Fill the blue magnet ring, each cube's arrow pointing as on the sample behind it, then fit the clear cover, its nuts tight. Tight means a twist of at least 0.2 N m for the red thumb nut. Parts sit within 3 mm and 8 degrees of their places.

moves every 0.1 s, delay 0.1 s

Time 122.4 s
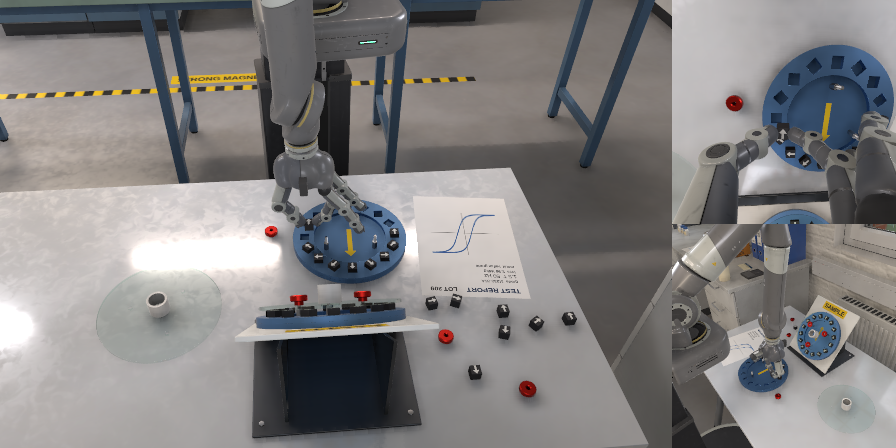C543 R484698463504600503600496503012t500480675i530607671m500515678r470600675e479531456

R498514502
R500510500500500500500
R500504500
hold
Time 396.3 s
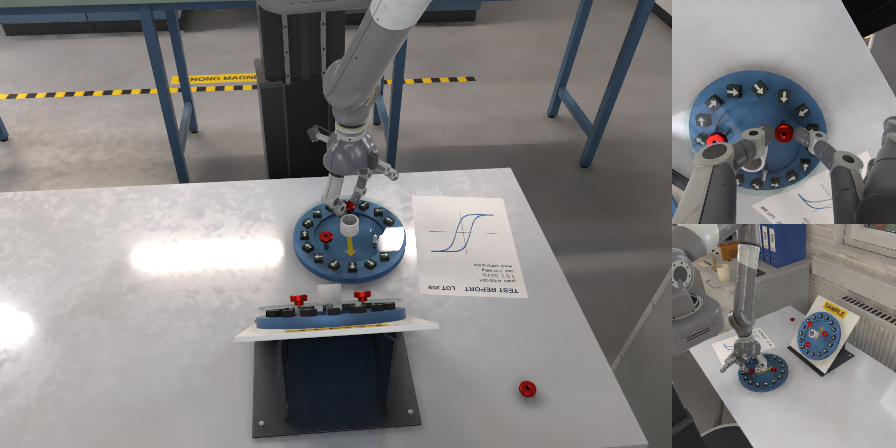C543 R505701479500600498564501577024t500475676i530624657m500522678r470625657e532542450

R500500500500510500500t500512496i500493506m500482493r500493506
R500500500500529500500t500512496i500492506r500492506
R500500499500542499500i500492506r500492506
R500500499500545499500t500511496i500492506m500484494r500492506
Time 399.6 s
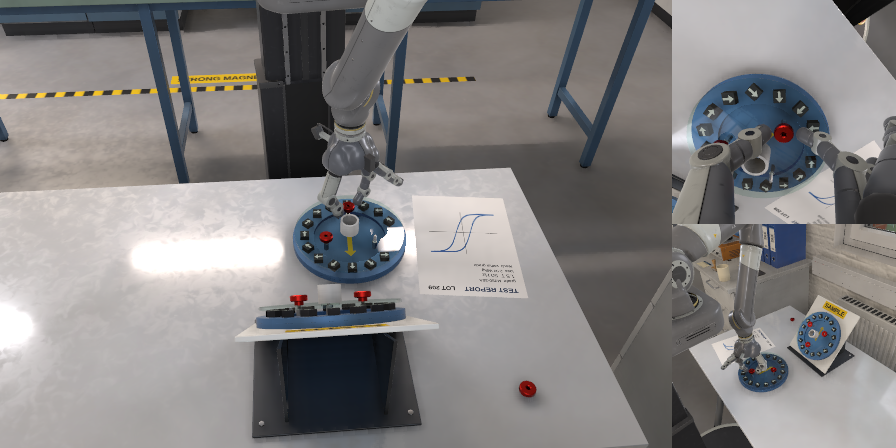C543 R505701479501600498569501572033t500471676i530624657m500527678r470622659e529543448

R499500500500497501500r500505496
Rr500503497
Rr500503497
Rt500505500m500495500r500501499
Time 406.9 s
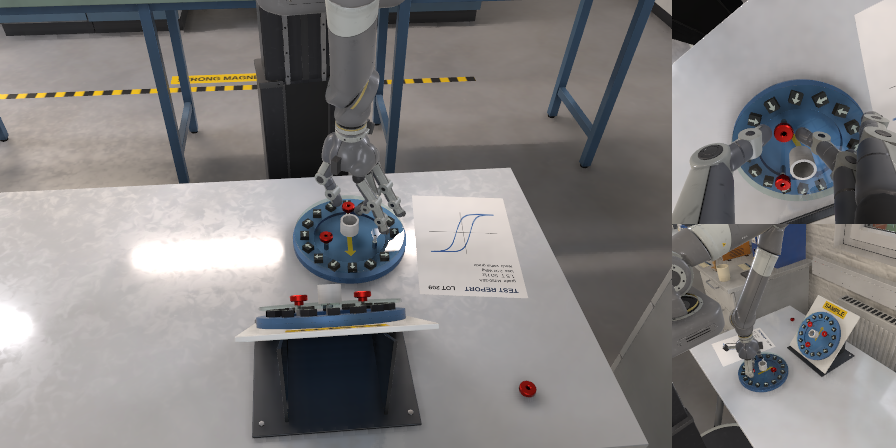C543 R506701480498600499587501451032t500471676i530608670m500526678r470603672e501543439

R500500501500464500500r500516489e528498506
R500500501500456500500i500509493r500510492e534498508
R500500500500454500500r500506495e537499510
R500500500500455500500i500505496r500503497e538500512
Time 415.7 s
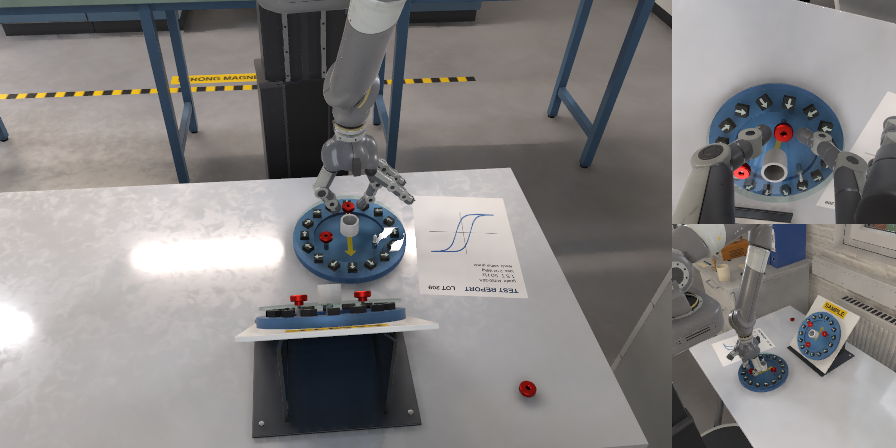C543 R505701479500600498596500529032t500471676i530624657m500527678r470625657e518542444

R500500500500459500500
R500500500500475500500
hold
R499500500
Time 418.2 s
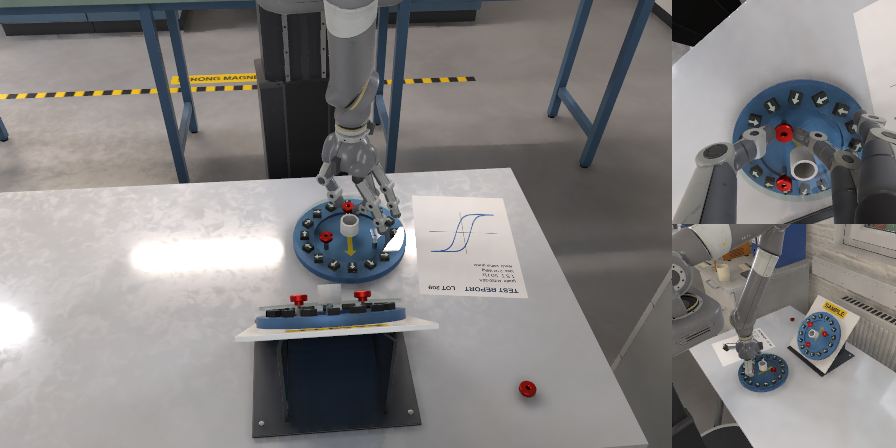C543 R506701480498600499586501449021t500477676i530597675m500521678r470597675e500543439

Rt500502499i500501499m500497499r500501500
Rt500499500i500502499m500501500r500502499
Rt500498500m500502500
Rt500497500m500503500
Rt500496500m500504500
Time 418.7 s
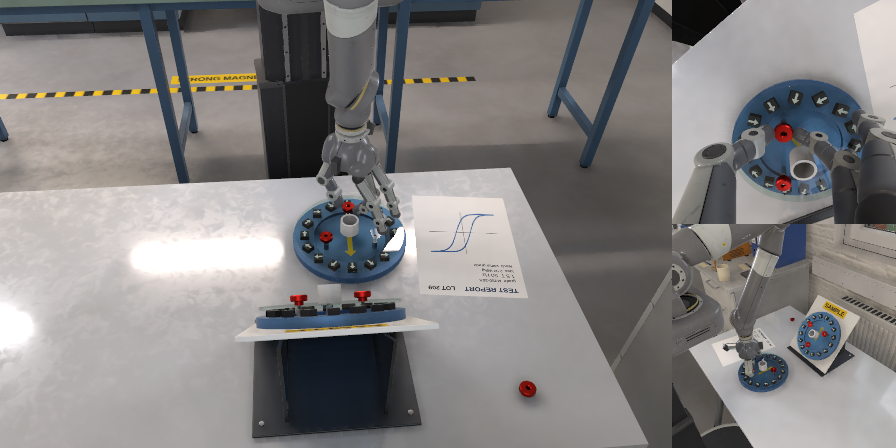C543 R506701480498600499586501450025t500474676i530597675m500523678r470597675e500543439

Rm500503500
Ri500508496r500508496
R500500501500496500500i500516490m500501500r500515491
R500500501500480500500i500516490m500501500r500516490
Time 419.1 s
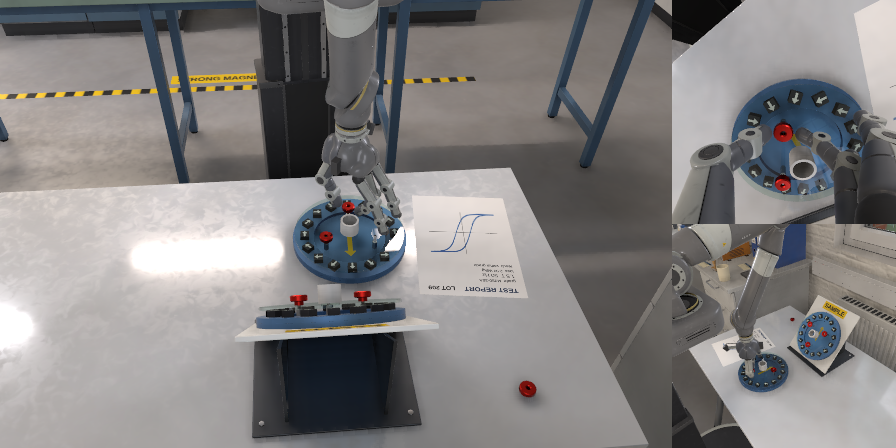C543 R506701480498600499587501451032t500471676i530601674m500526678r470601673e500543439

R500500500500464500500i500516489r500516490e529497506
R500500500500456500500i500512491r500511492e534497509
R500500500500455500500i500510493r500510493e536498511
R500499501500455500500i500506495e537499512
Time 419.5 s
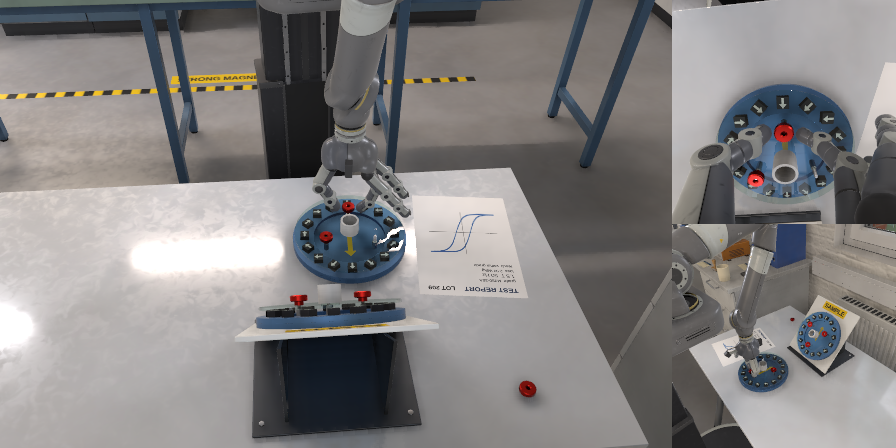C543 R505701480500600499600501504033t500471676i530620661m500527678r470620662e510542441

R500499500499455501500e537500514
R500500500499455501500r500505496e537502515
R500500501500459500500i500501499e535503516
R500500500500475500500r500502498e522502510
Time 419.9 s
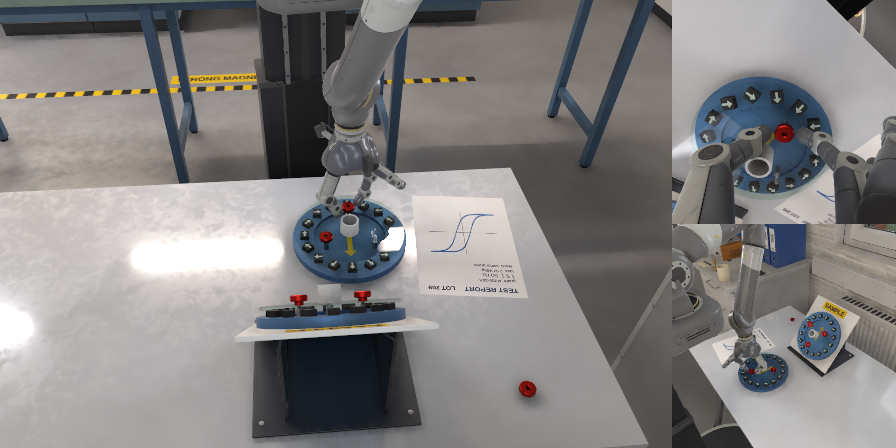C543 R505701479501600498574501567033t500471676i530624657m500527678r470623658e526542447

hold
hold
R500500501500500500500
hold
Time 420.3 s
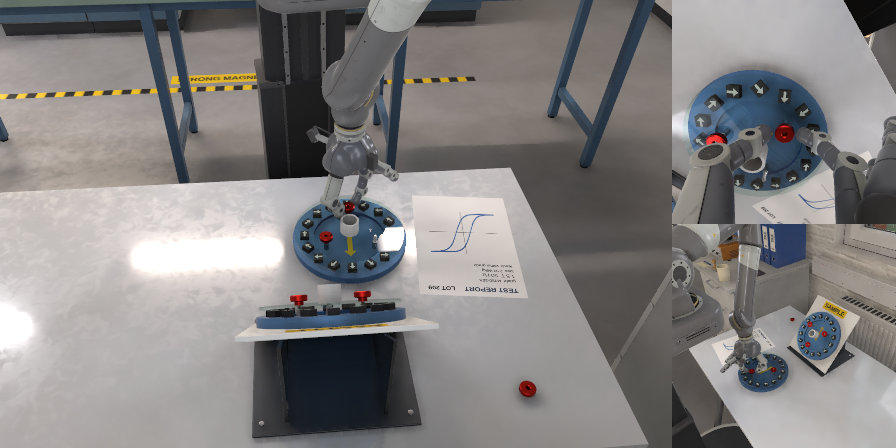C543 R504701479501600498564501577033t500471676i530625657m500527678r470624657e531543449

R500500500t500505500m500496500
hold
Rt500506500m500496500
Rt500501500m500499500
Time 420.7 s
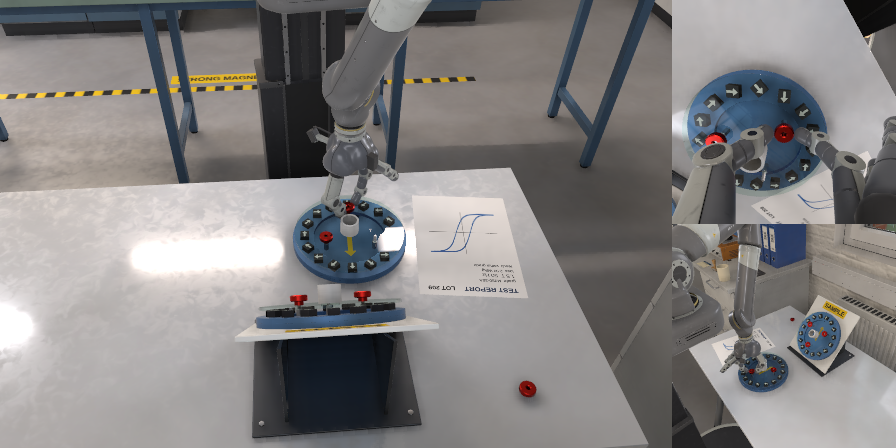C543 R505701479501600498564501577026t500475676i530625657m500524678r470624657e531543449

Rt500509497i500497503m500487496r500497503
Rt500516494i500493506m500476491r500493506
R500500500500504500500t500519492i500493506m500472488r500493506
R500500500500520500500t500516494i500492506m500476490r500492506
R500499500500536500500i500492506m500478491r500492506
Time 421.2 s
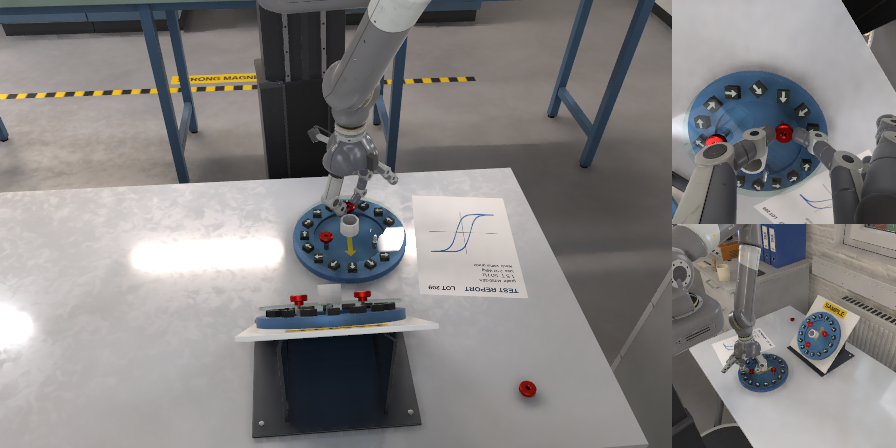C543 R505701479501600498569501573021t500477675i530619662m500521677r470618662e531543449

R500499500500544500500t500514495i500492506m500480492r500492506
R500499500500546500500i500492505m500481493r500492505e463499486
R500499500500545500500t500513495i500492505m500482493r500492505e461499487
R500499500500544500500t500512496i500492505r500493505
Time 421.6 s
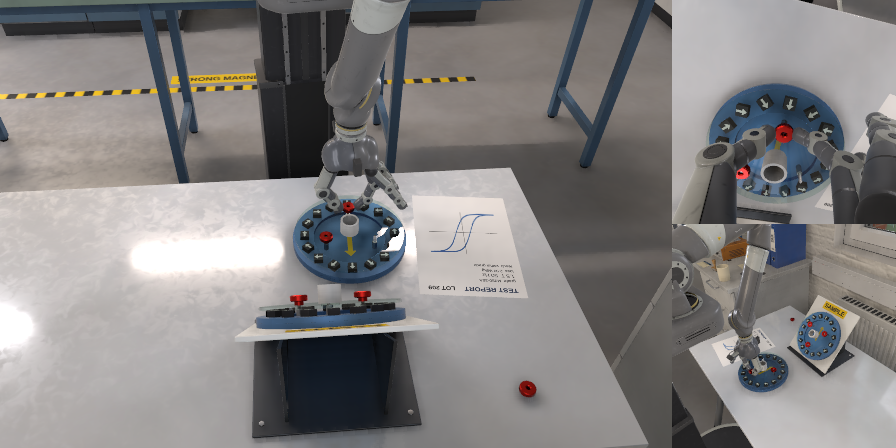C543 R505701480499600498599501514021t500477675i530609669m500521677r470609669e518542443

R500499500500545499500i500492505m500483494r500492505
R500500500500542499500i500492504r500495503
R500499500500525500500r500501499
R500499500500508500500m500484494r500501499
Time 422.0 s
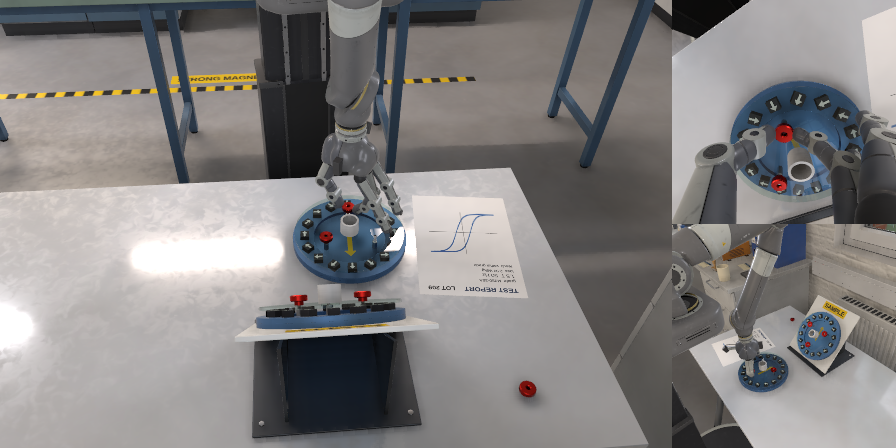C543 R505701480498600499588501452021t500477676i530599674m500521677r470601674e502543439

Rt500511496i500496502r500499500
hold
Rt500508497i500498501m500488496
Rt500503499i500501499m500496499r500501500
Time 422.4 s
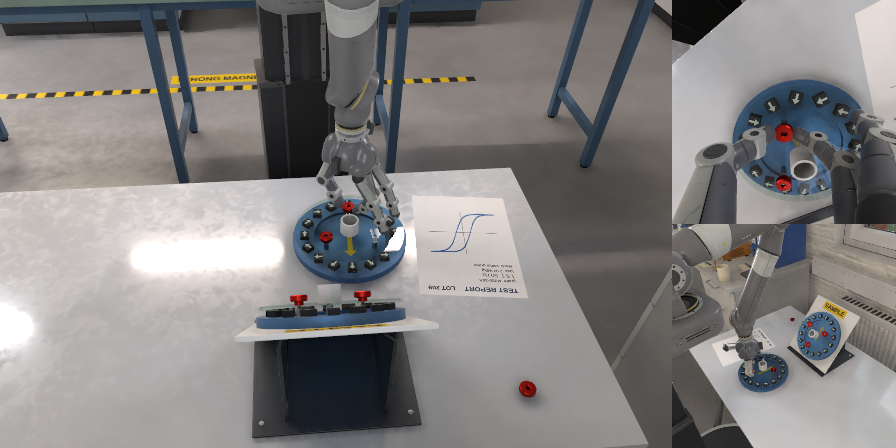C543 R506701480498600499586501450021t500477676i530595676m500521678r470600674e500544439

Rt500499500i500503499m500501500r500502499
Rt500498500m500502500
Rt500497500m500503500
Rt500497500m500503500
Rt500497500
R500500500i500509494m500502500r500509495
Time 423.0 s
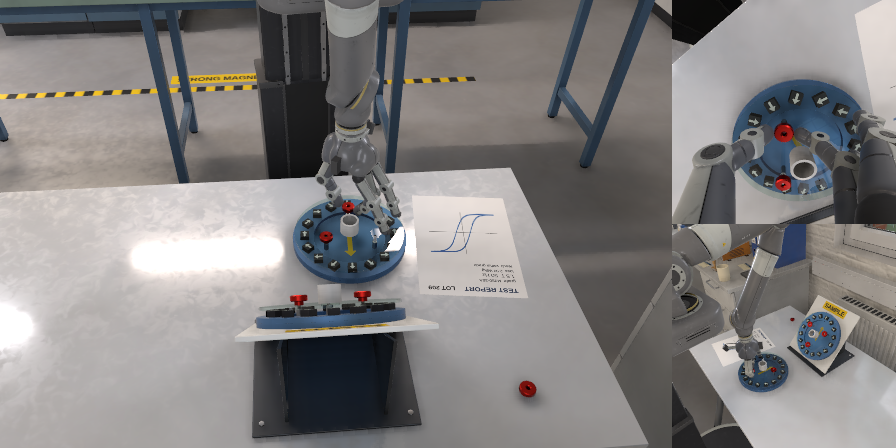C543 R506701480498600499587501450029t500473676i530598675m500525678r470602673e500543439

Rt500498500i500515491r500515490
Ri500516490m500501500r500514490
R500500500500497500500i500517488r500510493
R500500500500480500500i500513490r500509492e513499503
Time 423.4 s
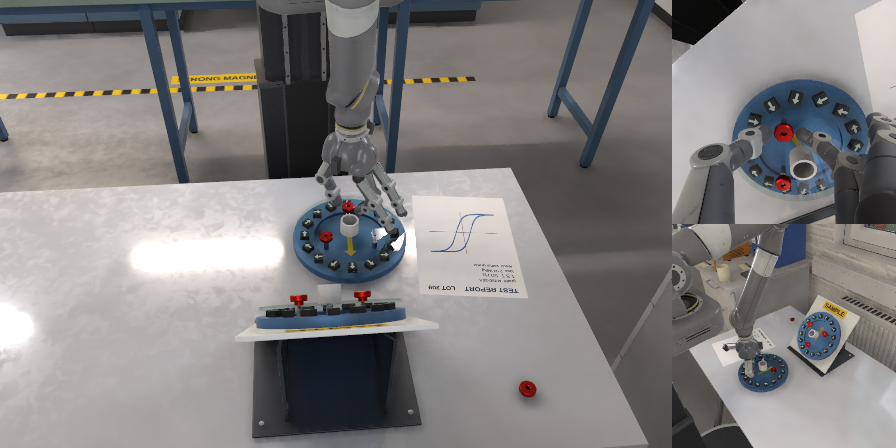C543 R506701480498600499587501451032t500471676i530613666m500527678r470616664e501543439

R501500500500463500500r500507494
R501500501500456500500i500505496
R500500500500455500500r500503498
R500500500500455500500i500501499
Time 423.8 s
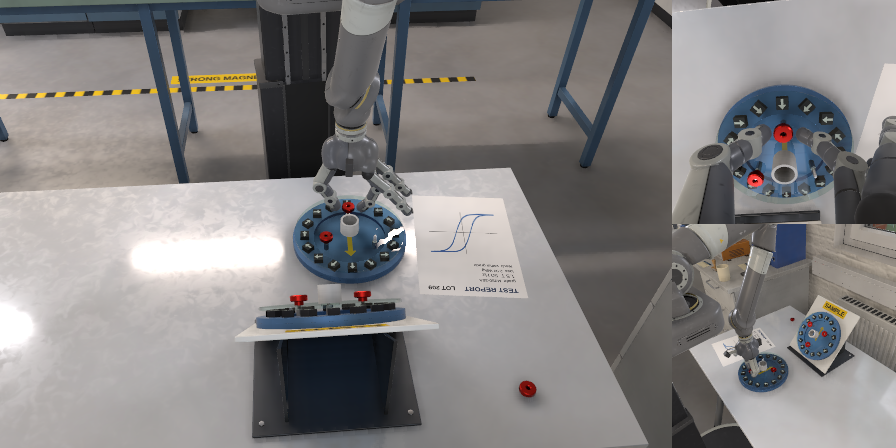C543 R505701480499600498600501504033t500471676i530624657m500527678r470623658e511542441

R500500499500455501500e536501513
R500501500500455501500e535502514
R500501500500459500500i500502498
R499500500500475500500
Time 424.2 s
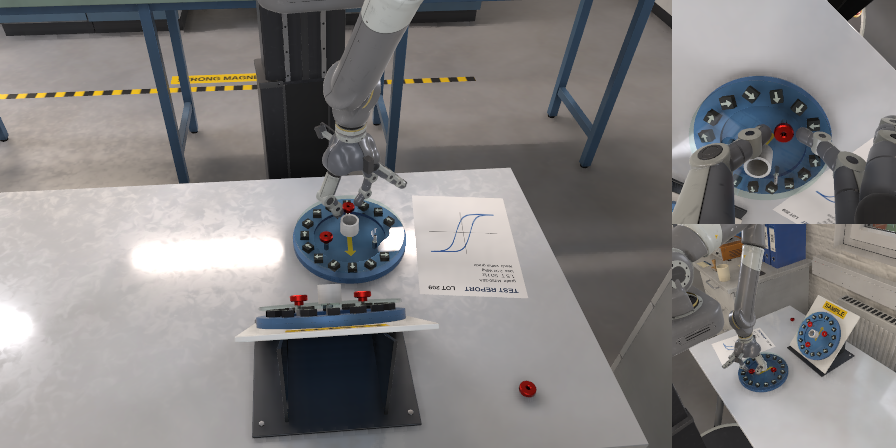C543 R505702479500600499574501567033t500471676i530622659m500527678r470625657e526543447

hold
hold
hold
Rt500504500i500502498m500496500
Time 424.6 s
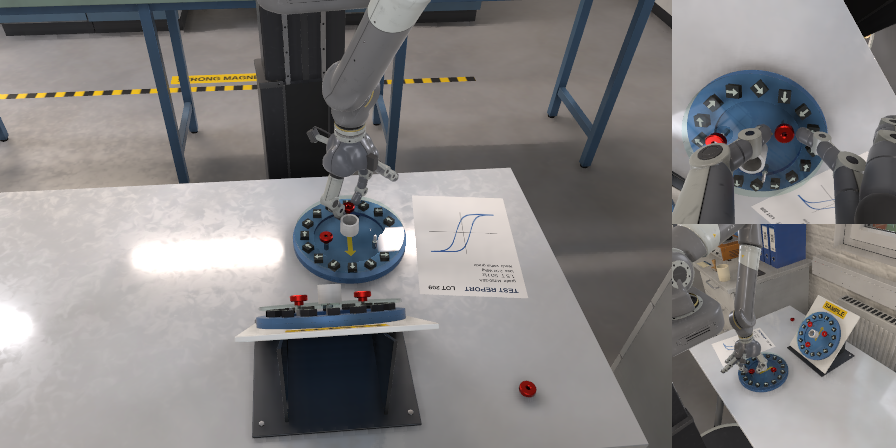C543 R505701479501600499564501577033t500471676i530622659m500527678r470625657e531543449

Rt500505500m500495500
Rt500505500
Rt500503499m500496499
Rt500509497i500501499m500486495r500497502
R500500500t500514495i500496503m500477491r500493506
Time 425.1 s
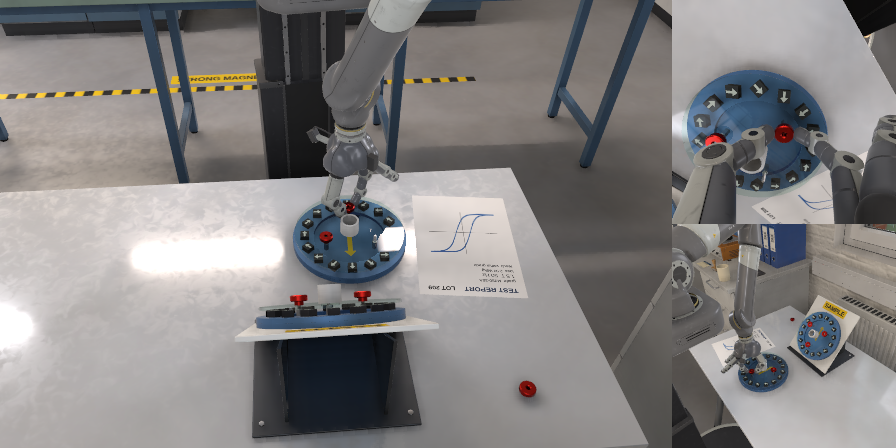C543 R505701479501600499564501577024t500475676i530621660m500523678r470624657e531543449

R500500500500503500500t500515495i500493506m500477491r500492506
R500500500499519500500i500492506r500492506
R500499500499536500500i500494504m500479492r500492506
R500499500500544500500t500513496m500480493r500492505
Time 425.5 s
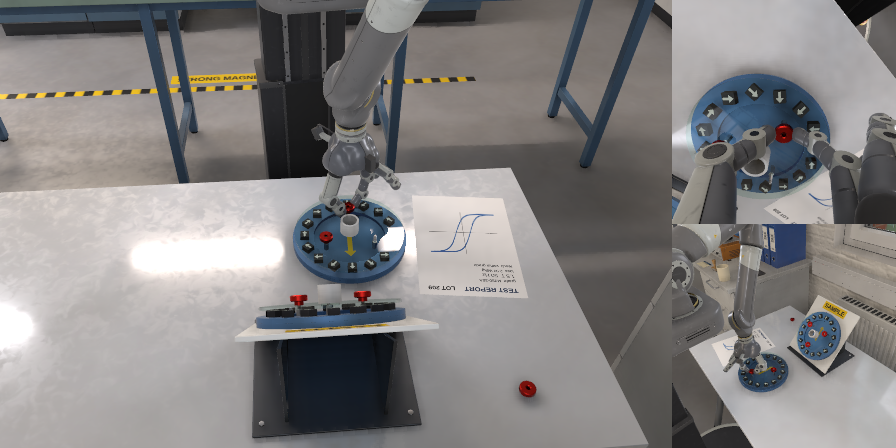C543 R505702479500600498578502562020t500477675i530612667m500520677r470615665e529543448

R500499499501546500500t500512496i500494504m500481493r500492505
R500499499500545499500t500511496i500493504m500482493r500492505e460499486
R500499500500545499500t500510496m500484494r500492505e459501487
R500500500500545500500m500485495r500492505e460502489
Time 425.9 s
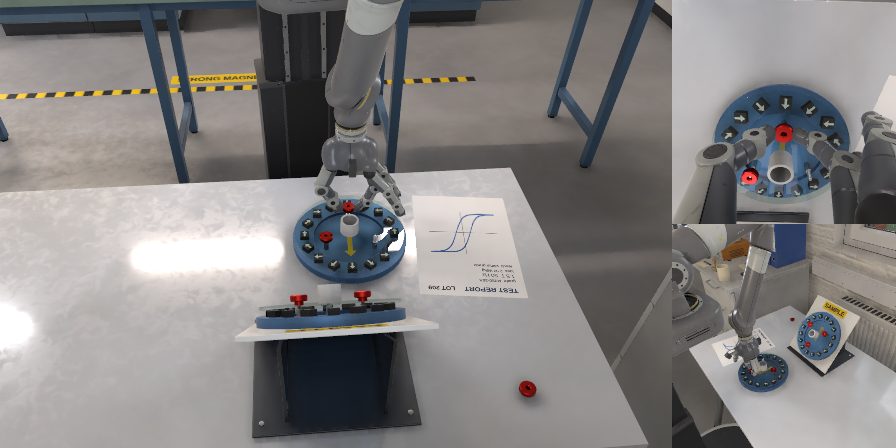C543 R505701480499600498600501497020t500477675i530605672m500521678r470606671e514543442

R500500500500541500500t500509497i500496502m500486495r500492504e463503492
R500499500500525500500i500496502e477502496
Ri500496502m500487495e491501498
R500500500500501499500t500509497i500496502r500497501
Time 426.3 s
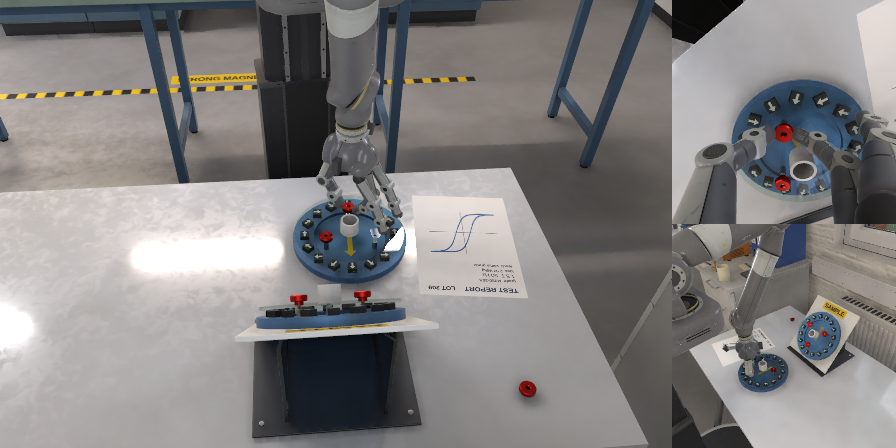C543 R506701480498600499587502450021t500477675i530600674m500521678r470597675e500544439

hold
hold
Rt500507498m500490497
Rt500502499m500497499
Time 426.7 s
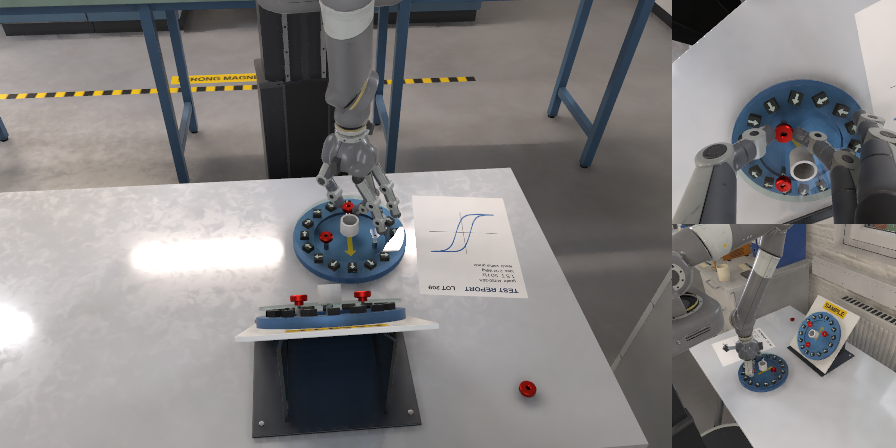C543 R506701480499600499587501450021t500477676i530597676m500521678r470595676e498544438

Rt500499500i500501500m500501500r500501500
Rt500498500m500502500
Rt500497500m500503500
Rt500496500m500503500
hold
Ri500508495m500502500r500509495
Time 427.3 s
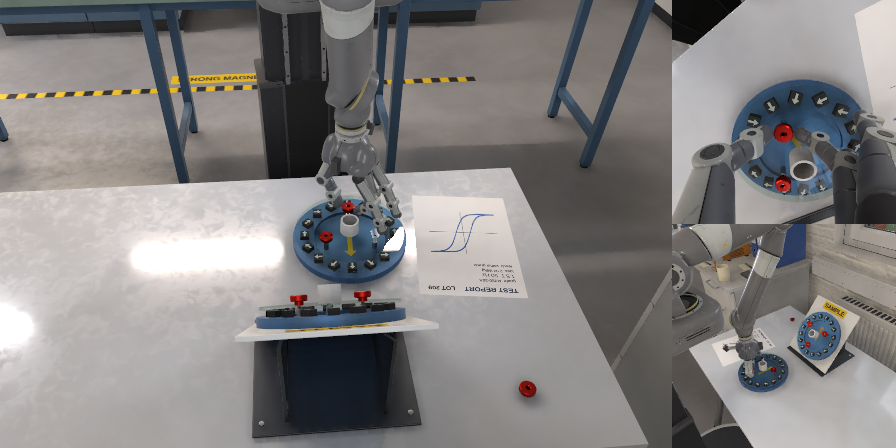C543 R506701480499600499587501450029t500473676i530599675m500525678r470596676e498544438

R500500500500496500500i500517489m500502500r500517490
R500500500500480500500t500499500i500518488r500519489
R500500501500464500500i500515490r500518488
R501500501500456501500i500511491r500513490
